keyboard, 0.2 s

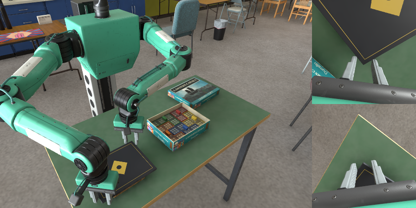R -167 629 359, -1 100 -2, -99 -1 13, 34. L -101 630 611, 0 100 2, -99 0 13, 34. Base. Camera 681, 0 59 81, 100 0 0

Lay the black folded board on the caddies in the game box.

R> a1 r22 w1 x5 L> r21 w1 x5
